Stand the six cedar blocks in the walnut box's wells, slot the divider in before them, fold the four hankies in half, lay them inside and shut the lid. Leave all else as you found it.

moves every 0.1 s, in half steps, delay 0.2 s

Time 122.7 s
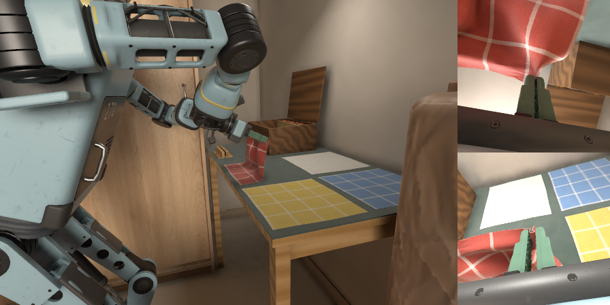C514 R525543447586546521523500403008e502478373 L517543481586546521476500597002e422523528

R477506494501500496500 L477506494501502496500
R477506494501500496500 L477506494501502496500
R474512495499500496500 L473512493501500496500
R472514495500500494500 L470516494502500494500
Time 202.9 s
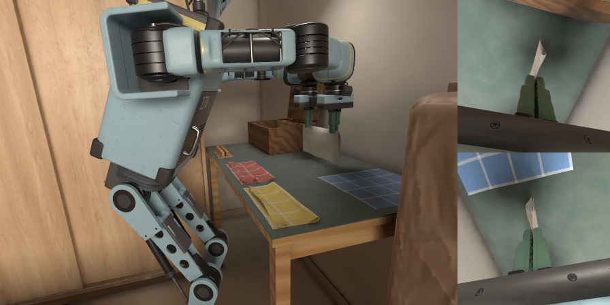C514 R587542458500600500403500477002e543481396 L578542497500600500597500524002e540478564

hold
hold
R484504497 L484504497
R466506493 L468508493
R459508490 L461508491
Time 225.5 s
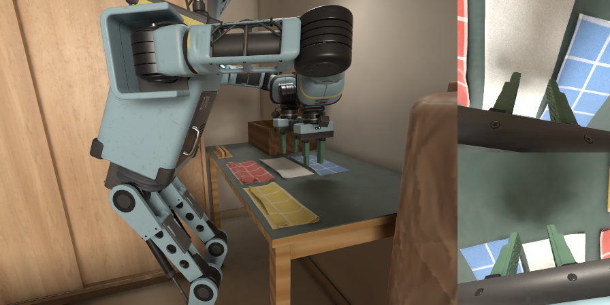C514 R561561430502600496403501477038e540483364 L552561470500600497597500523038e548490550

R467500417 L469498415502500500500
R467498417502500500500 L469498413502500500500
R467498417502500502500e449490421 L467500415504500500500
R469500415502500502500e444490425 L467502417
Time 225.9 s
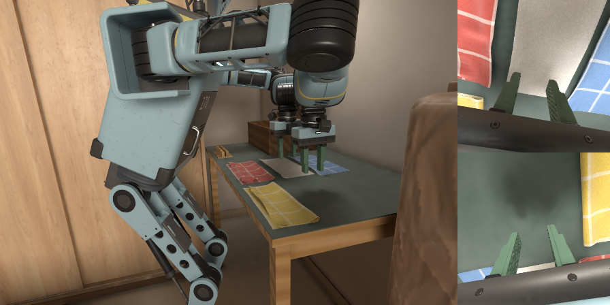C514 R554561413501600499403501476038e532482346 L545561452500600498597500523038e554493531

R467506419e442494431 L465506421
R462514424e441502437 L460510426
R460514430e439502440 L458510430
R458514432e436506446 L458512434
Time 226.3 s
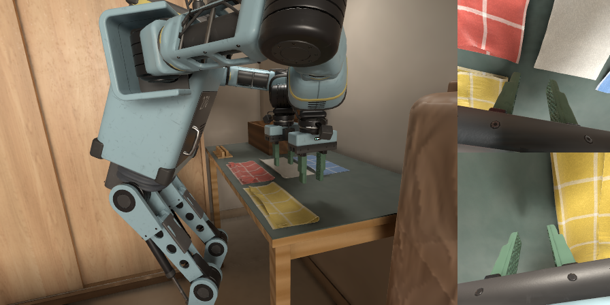C514 R547562395500600500403500476038e521480329 L538562435500600500597500523038e556495511

R458514432e432502448 L458514432
R460516434e434502454 L459516436
R475510460 L473510462
L491502487
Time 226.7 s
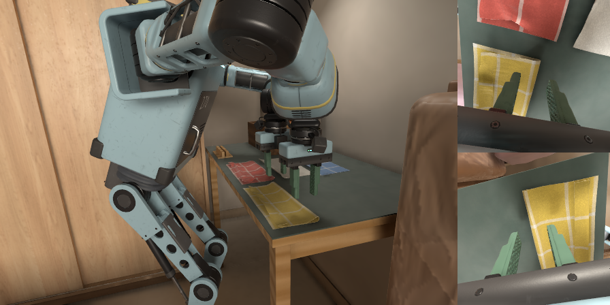C514 R538565380500600500403500476038e507481318 L528565420500600500597500523038e554499494

hold
R502500500
R500500498
hold
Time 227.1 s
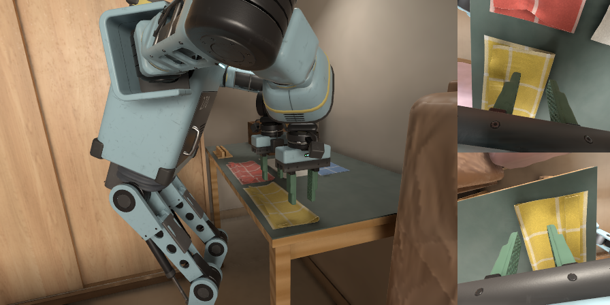C514 R536566377500600500403500476038e502481314 L526565417500600500597500523038e552500489

hold
R498508500500500500503 L500510500500500500503
R496518500 L498520498
R494524497 L496524496
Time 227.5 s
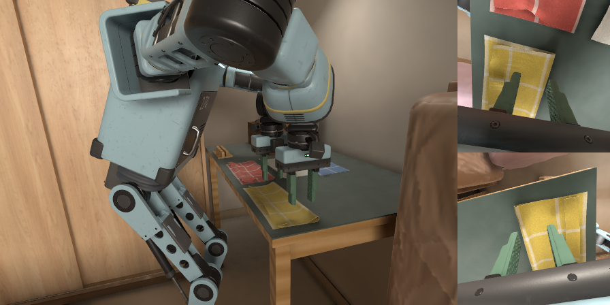C514 R536566377500600500403500476038e501481314 L526566417500600500597500523038e552500489

R494522497 L496522496
R496518498 L498518498e498502496
R498514500 L500512500
R500512500 L500510500
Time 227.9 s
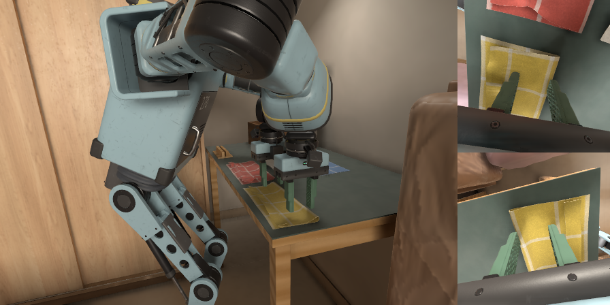C514 R535570376500600500403500477041e501484314 L526570416500600500597500523041e551503488

R500512498 L500510500
R502512498 L500512500
R500512498 L500512500
L500508500
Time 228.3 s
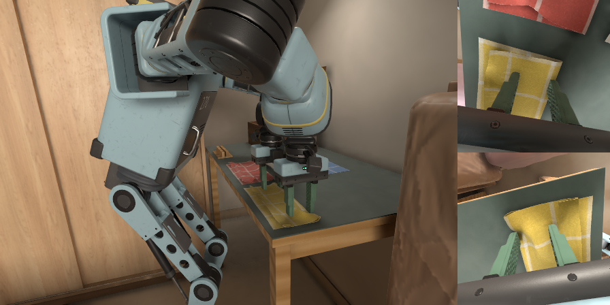C514 R535573376500600500403500476041e502485315 L526573416500600500597500523041e551503488

R500506498500500500495 L500502500500500502496
R500502498
R498502498500500500494 L498500500500500500494
L496500498
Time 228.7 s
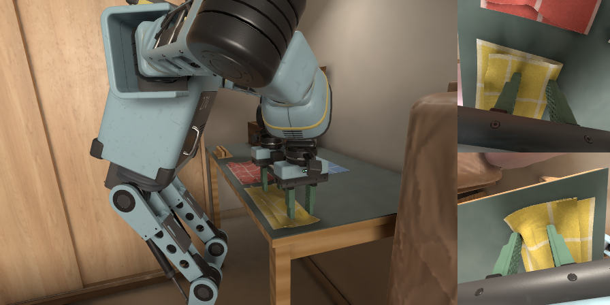C514 R535574376500600500403500476037e502486315 L526574416499600500597501523037e551504488

R498502500500500500496 L496500498500500500496
L498500498
R496502498500500500495 L498500498500500500495
hold
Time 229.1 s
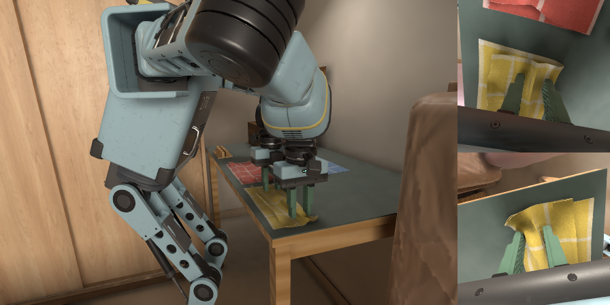C514 R534574376500600500403500476027e502486315 L525574416500600500597500523027e550504487

R496500498500500500495 L498500500500500500495
R494500497 L496500500
R496502498500500500496 L496500500500500500496
R496502498 L496500500
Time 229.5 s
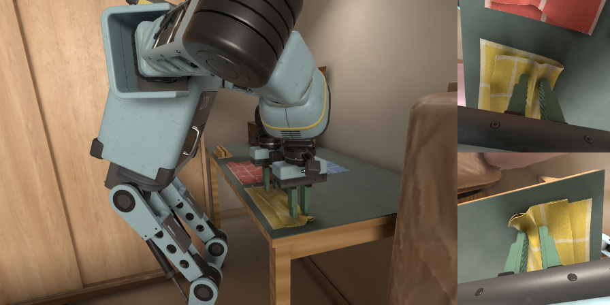C514 R534574376500600500403500476017e501486314 L525574416500600500597500523017e550504487

R496500498500500500496 L498500500500500500496
R494500499 L498500498
R496502500500502500497 L496500498500500500497
L496500498
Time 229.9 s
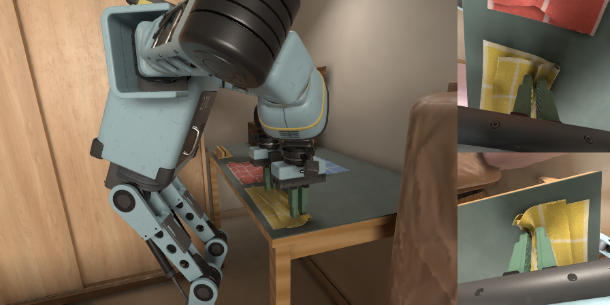C514 R533574375501600500403501476009e500486314 L524574415500600500597500523008e550504487

R498500498500500500495
L498500500
R498502498
L498500500
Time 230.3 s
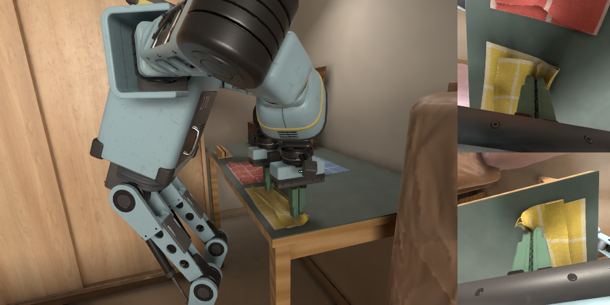C514 R532574375501600500403501477002e500486313 L523574415500600500597500523002e550505486

hold
hold
R496498498 L496498498
R492494497 L492496497
R488494497 L486496497
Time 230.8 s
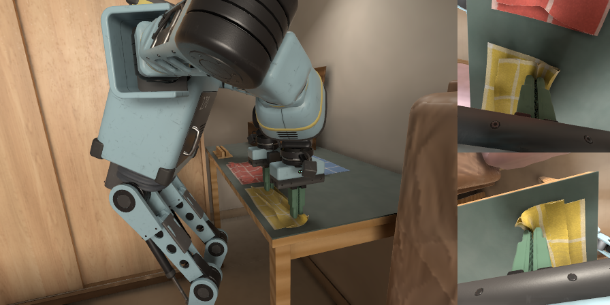C514 R532574375501600500403501477002e499486313 L523574415500600500597500523002e550505486

R484498497 L484498497
R480500496 L482500496
R478500496 L480500496
R478500496 L478500496
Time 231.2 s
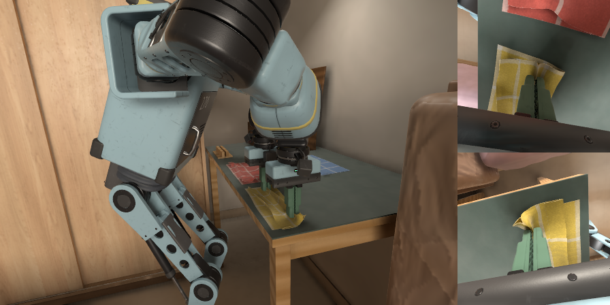C514 R529573374501600500403501477002e497486312 L520573414500600500597500523002e549505485

R480502494 L480500496
R488506497 L488504497
R494508497500500502514 L496506498500500500505
R496506500500500502505e506496503 L498504500
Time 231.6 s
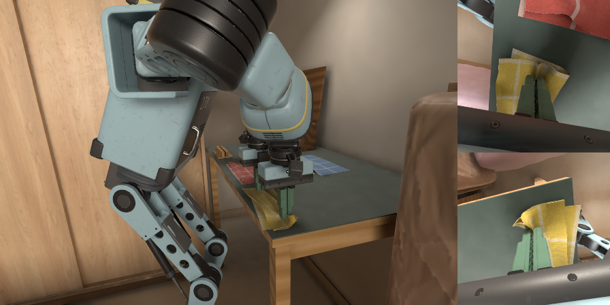C514 R525573373501600500403501477002e494486311 L516573413500600499597500523002e548506483

R496502500500500500497 L496502500500500500506
R496500500 L496500500
R494500499500500500497 L496500500502500500504
R494502497 L494500497
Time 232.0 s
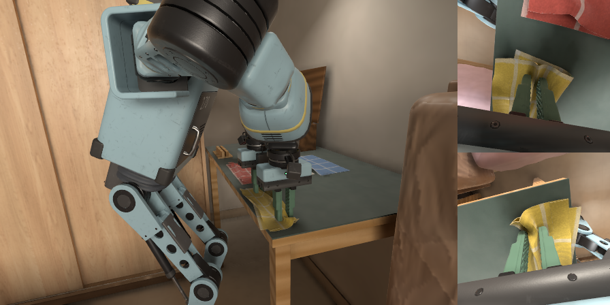C514 R524574373500600500403500477016e494486311 L515574413500600499597500523010e548506482

R496502498500500500505 L494502497500500500505
R496500498
R496500500500500500504 L496502500500500500504
R494500499 L494502499
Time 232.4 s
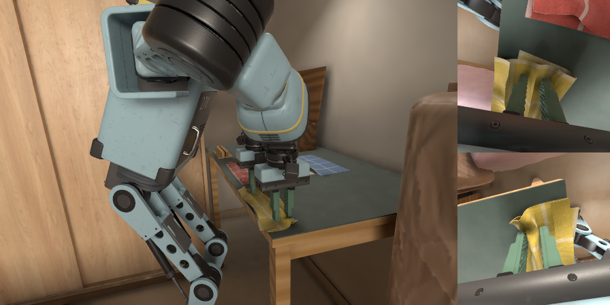C514 R523574373501600500403501477019e493486310 L514574413500600500597500523019e548506481

R494500497500500500505 L494502497500500500505
L494502497
R496500500500500500504 L494502499500500500505
R496502500 L492502499
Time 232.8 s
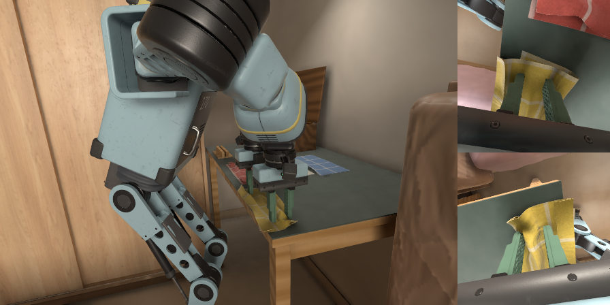C514 R522574373501600500403501477028e492486310 L513574413500600500597500523027e547506481

R494502497500500500505 L492502499500500500505
R494500497 L494502497
R494500497 L496502498
hold
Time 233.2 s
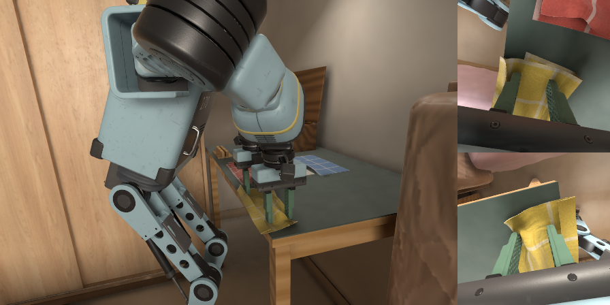C514 R521574372501600500403501477037e491486309 L512574413500600500597500523037e547507480

L498500500
R502494500 L498494500
R502488500 L500488500
R500484500 L500484500
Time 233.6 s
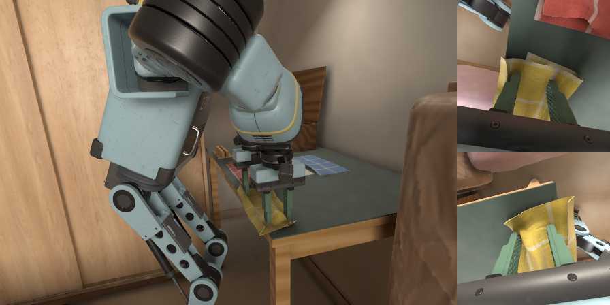C514 R521574372501600500403501477037e491486309 L512574412500600500597500523037e547507480

R498484502 L500484500
hold
R500496500
hold
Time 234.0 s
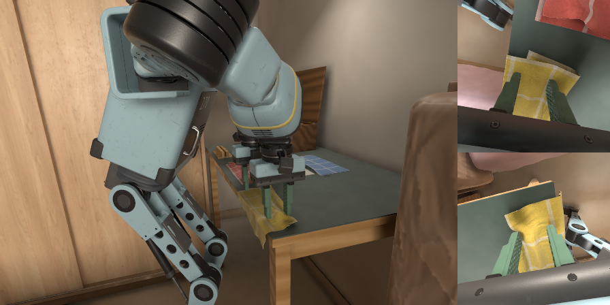C514 R521571372501600500403501477037e490485309 L512571412500600500597500523037e547506480

hold
hold
hold
hold
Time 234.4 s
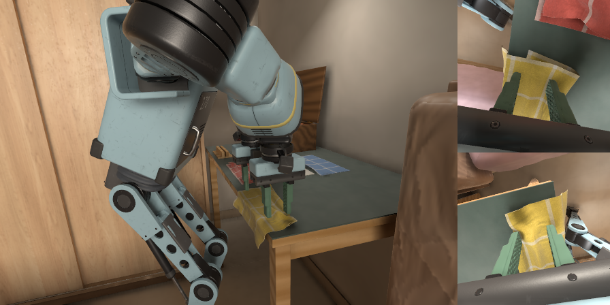C514 R521570372501600500403501477037e489485309 L512571412500600500597500523037e547505480

hold
hold
hold
hold
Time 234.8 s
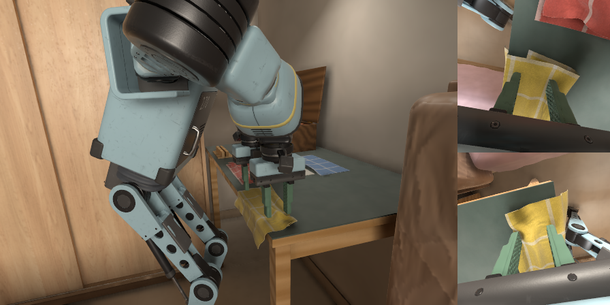C514 R521570372501600500403501477037e489485309 L512571412500600500597500523037e547505480

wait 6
R502500500500500500505 L504500500500500500503
R512500501 L514498501
R522498504500500500497 L524498500e507488509
R526498504 L530498501
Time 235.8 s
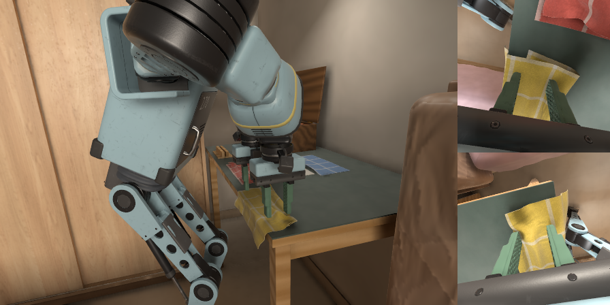C514 R521570372501600500403501477042e490485309 L512571412500600500597500523039e547505480

R524498502 L530500501
R514504501 L518506500
R504510500 L506510501
R498514500 L500512500
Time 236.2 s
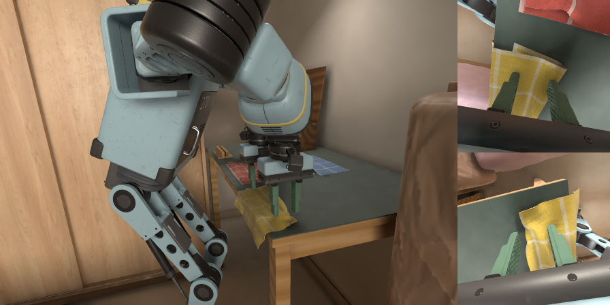C514 R526570373500600500403501477039e493484310 L518570413500600500597500523040e549504482

R498512500 L500512500
R498512500 L498512500
R500512500 L498512500
R500508500
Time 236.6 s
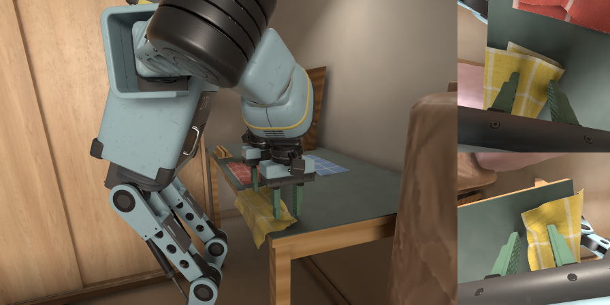C514 R526572373500600500403500477039e494485311 L519573412500600500597500523040e548505482

hold
hold
R500500500500500500496 L500502500500500500494
hold
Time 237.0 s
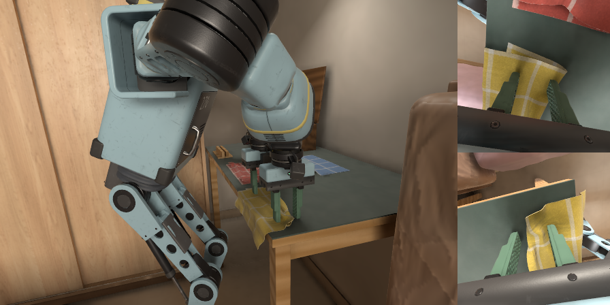C514 R526574373501600500403501477039e494486311 L518574412500600500597500523040e548505482

hold
hold
R500500500500500500496 L500502500500500500496
hold
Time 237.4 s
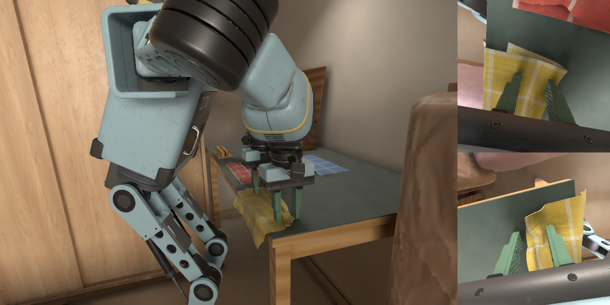C514 R526574373500600500403500477035e494486311 L518574412500600500597500523034e548506482

hold
hold
R500500500500500500495 L500502500500500500495
hold
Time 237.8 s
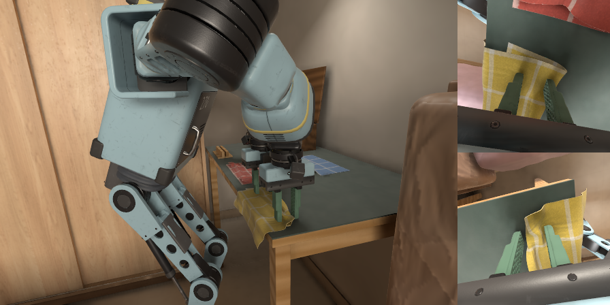C514 R526574373500600500403500477031e494486311 L518574412500600500597500523031e548506482

hold
hold
R500500500500500500495 L502502500500500500495
hold
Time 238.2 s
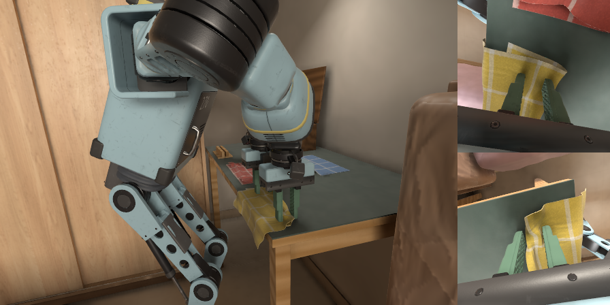C514 R526574373500600500403500477026e494486311 L518574412500600500597500523026e548506482

hold
L500502500
R502502498500500500496 L500502500500500500496
hold
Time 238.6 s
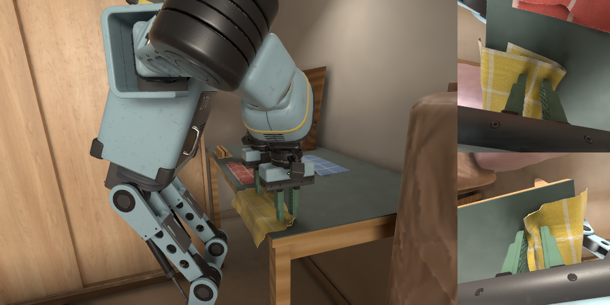C514 R526574373500600500403500477021e494486311 L518574412500600500597500523021e548506482

R500500500
hold
R500500500500500500495 L500502500500500500495
hold
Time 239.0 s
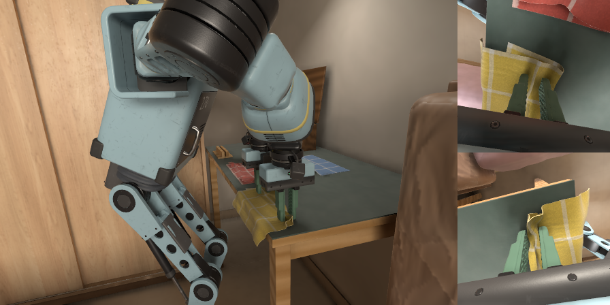C514 R526574373500600500403500477017e494486311 L518574412500600500597500523017e548506482

hold
hold
R500500500500500500497 L500502500500500500497
L500502500500500500497
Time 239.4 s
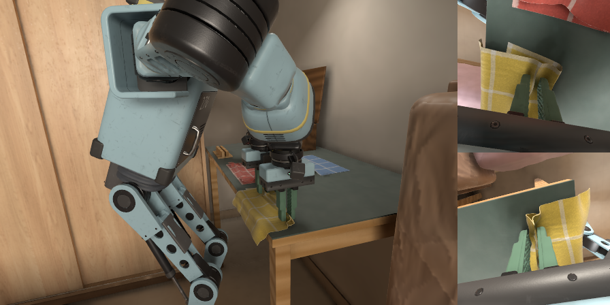C514 R526574373500600500403500477012e494486311 L518574412500600500597500523012e548506482

hold
hold
R500500500500500500497 L500502500500500500497
hold
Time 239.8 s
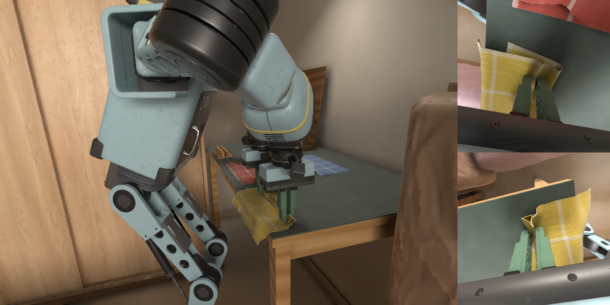C514 R526574373500600500403500477008e494486311 L518574412500600500597500523009e548506482

R500502500500500500504 L500502500500500500505
hold
R500500500500500500495 L500502500500500500495
hold
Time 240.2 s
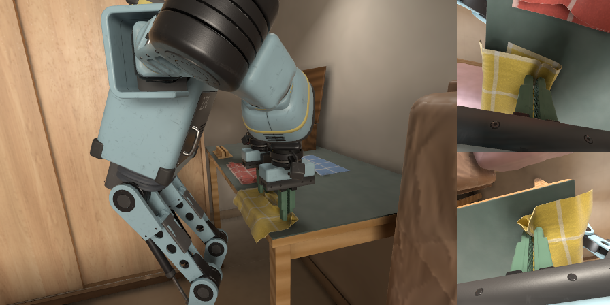C514 R526574373500600500403500477004e494486311 L518574412500600500597500523004e548506482

hold
hold
hold
hold
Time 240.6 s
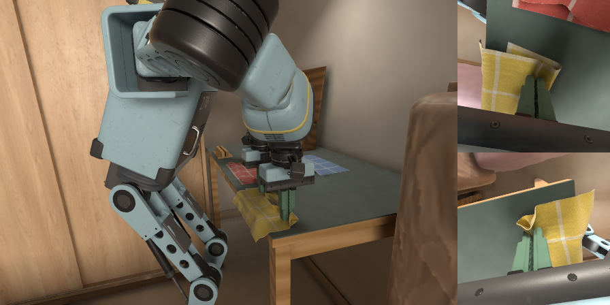C514 R526574373500600500403500477002e494486311 L518574412500600500597500523002e548506482

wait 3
R500494500 L502494502
R500486498 L502488502
R502482498 L502484500
R502480500e500486500 L502480498
R506466501 L504464498
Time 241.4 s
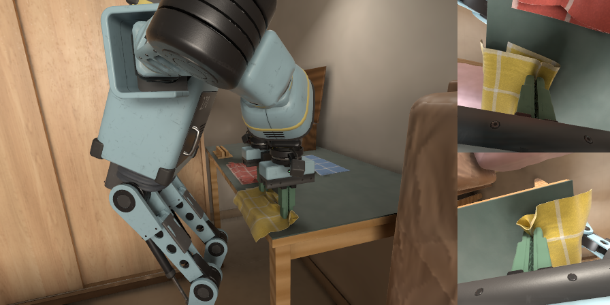C514 R526572373500600500403500477002e494486310 L519573413500600500597500523002e549505483

R508452501 L506450501
R510446503 L508444503
R512446503 L506444503
R512444503 L506444503e510464503
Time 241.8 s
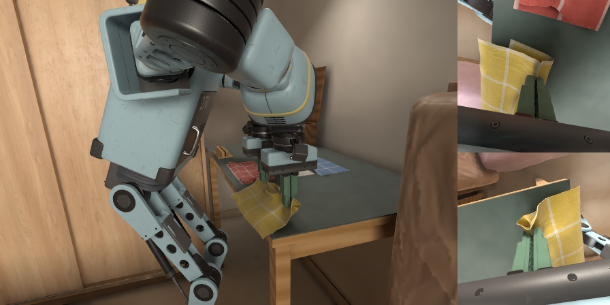C514 R527564373501600500403500477002e493482310 L520564412500600500597500523002e550501483

R512444505 L508442503
R510444505e500470500 L510442503
R510446505 L510444505
R515454515 L515454515
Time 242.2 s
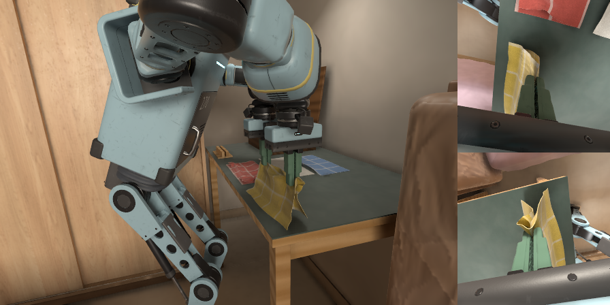C514 R530552374501600500403501477002e492478310 L521552413500600500597500523002e552494484

R522462526 L520466526
R523468530 L521470532
R523470530 L521470532
R521470530 L519468530
